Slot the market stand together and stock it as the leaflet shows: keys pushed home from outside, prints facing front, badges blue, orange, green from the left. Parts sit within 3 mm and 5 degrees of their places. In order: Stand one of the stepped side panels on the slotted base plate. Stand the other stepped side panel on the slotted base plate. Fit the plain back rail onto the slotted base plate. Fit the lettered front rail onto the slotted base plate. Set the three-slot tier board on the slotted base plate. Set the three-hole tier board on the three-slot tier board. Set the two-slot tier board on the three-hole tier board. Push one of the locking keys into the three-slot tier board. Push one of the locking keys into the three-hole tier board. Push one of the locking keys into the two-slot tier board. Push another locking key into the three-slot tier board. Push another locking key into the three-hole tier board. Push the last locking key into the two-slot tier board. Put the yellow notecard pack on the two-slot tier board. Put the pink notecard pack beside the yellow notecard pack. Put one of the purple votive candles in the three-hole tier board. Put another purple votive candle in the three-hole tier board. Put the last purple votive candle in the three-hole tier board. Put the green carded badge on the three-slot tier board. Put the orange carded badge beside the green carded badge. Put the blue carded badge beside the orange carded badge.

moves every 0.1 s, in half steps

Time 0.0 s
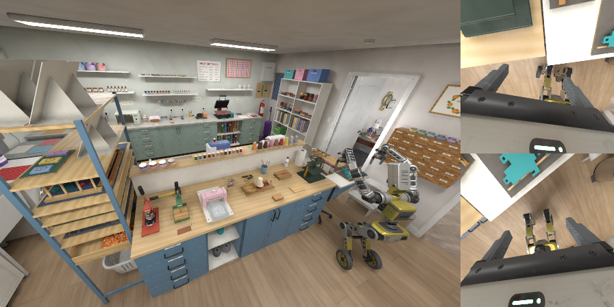C530 R930726621500600500600500504110e972706575 L834743620500600500600500504110e819714555

hold
R500498500 L500498500
R500490500e500490500 L500490500e500490500
R500478500e500478500 L500478500e500478500
R500468500e502466499 L500468500e500466500
R500460500e500460500 L500460500e500460500
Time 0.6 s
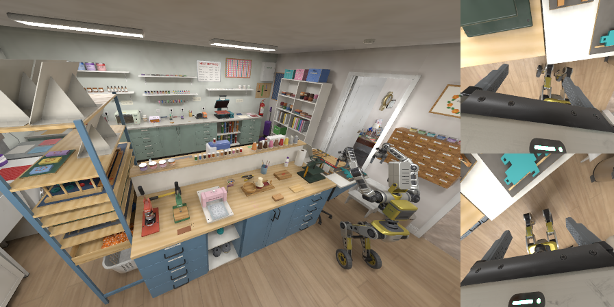C530 R930723621500600500600500504110e972702575 L834739620500600500600500504110e819710555

R500452500e496458502 L500452500e503456501
R500448500e487456495 L500448500e505456502
R500454500e491456495 L500454500e503458501
R500458500e499458498 L500460500e500460500
R500462500e500460500 L500460500e500460500
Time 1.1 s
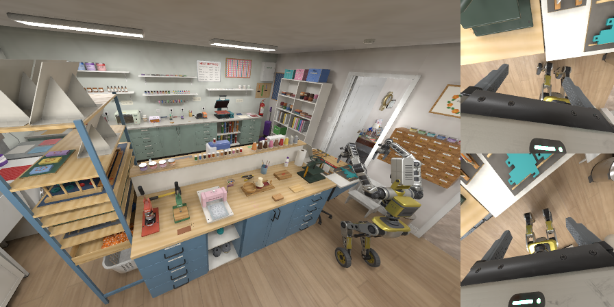C530 R930709621500600500600500504110e971690574 L834725620500600500600500504110e820698555

R500460500e496458495 L500458500e500460500
R500460500e500460500 L500460500e500460500
R500458500e500460500 L500460500e500460500
R500462500e503460503 L500462500e500460500
R500460500e500460500 L500460500e500460500
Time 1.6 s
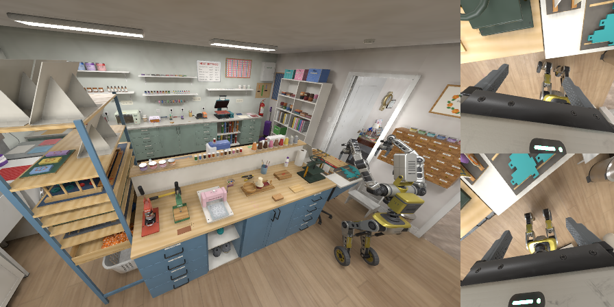C530 R930698621500600500600500504110e970679574 L834714620500600500600500504110e820687555

R500462500e503460501 L500462500e500460500
R500460500e500460500 L500460500e500460500
R500460500e497460499 L500460500e500460500
R500460500e497460499 L500460500e500460500
R500460500e501460502 L500462500e500460500
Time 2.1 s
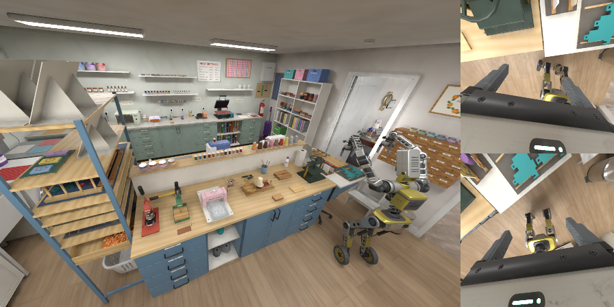C530 R930687621500600500600500504110e970668574 L834703620500600500600500504110e820676555

R500460500e503460501 L500460500e500460500
R500462500e503460503 L500460500e500460500
R500460500e500460500 L500460500e500460500
R500460500e500460500 L500460500e500460500
R500464500e508464508 L500466500e497462499
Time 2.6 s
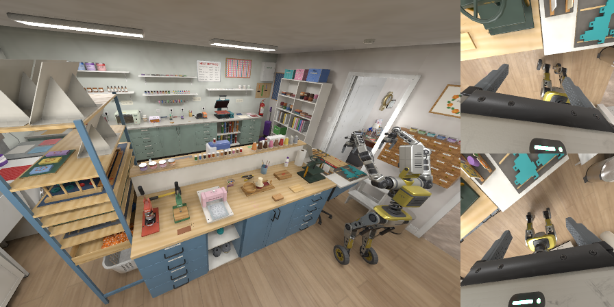C530 R930676621500600500600500504110e971657574 L834692620500600500600500504110e820665555

R500474500e516464506 L500474500e493464499
R500484500e509474500 L500484500e495476498
R500494500 L500494500
hold
hold
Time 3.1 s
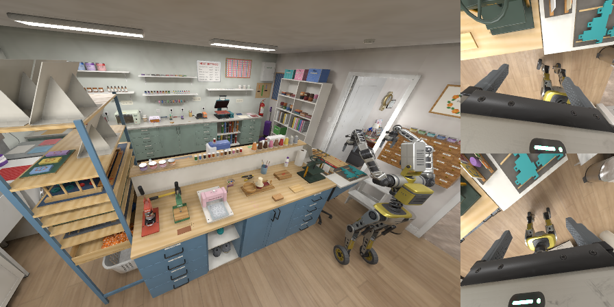C530 R930672621500600500600500504110e973652575 L834689620500600500600500504110e819660555

hold
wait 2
L496500500503500501500
L487500499
L479500498505498502500
L471500500509498505500
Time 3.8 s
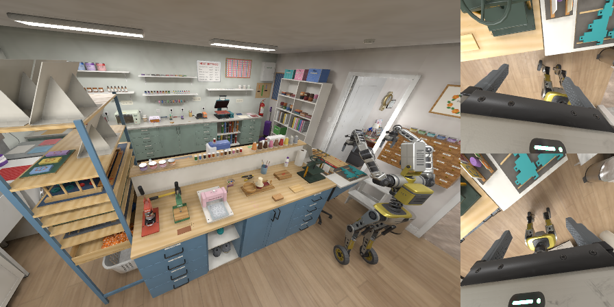C530 R930672621500600500600500504110e973652575 L832689620499600502600501505110e818660553

L465500500511498506500
L458502499513498505500e483504472
L453502497516498506500e481506467
L446504496517498508500e476512465
L442506497517500510500e473516464
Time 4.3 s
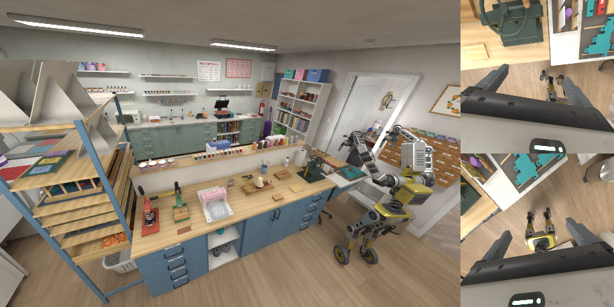C530 R930672621500600500600500504110e972652575 L820689620493599516600506507110e812663545

L437508497519500509500e471520460
L437510497520502511500e470524457
L436514498521504513500e467530455
L436516500524506514500e467536455
L440518503524508514500e467544455
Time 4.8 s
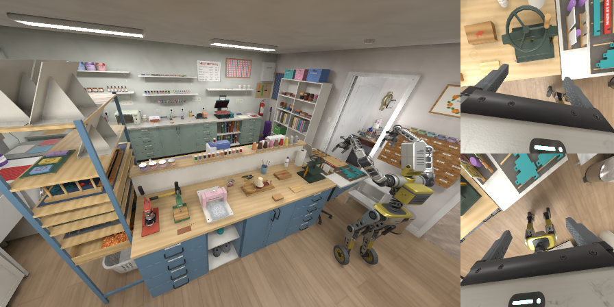C530 R930672621500600500600500504110e973651575 L803693619484592535599515506110e804670534

L446522506524512515500e467550460
L456524513527514516500e467556464
L467522519528518518500e467562471
L482520528530522519500e468568477
L497516538533528520500e471572484
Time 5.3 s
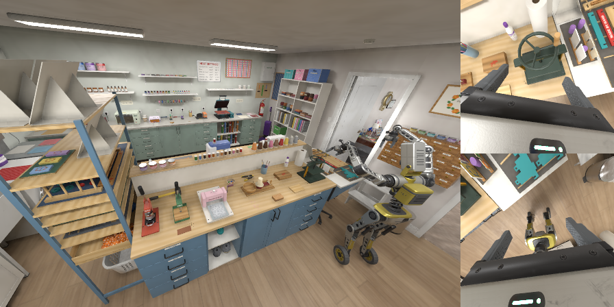C530 R930672621500600500600500504110e972652575 L792699624478576561595530497110e795686525

L515502548537532525500e474574496
L533480560546536530500e477576508
L548446568557538536500e480574515
L553412564566538541500e487562519
L551386550571534543500e491552524
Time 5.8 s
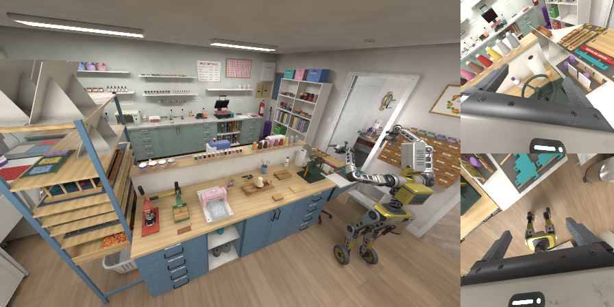C530 R930672621500600500600500504110e973651575 L800692638486539591581558488110e789705527

L547372532572528545500e495542524
L541366513572524545500e496530521
L536366493570520545500e499522518
L534370474569516548500e499520518
L539382459568512551500e501518517
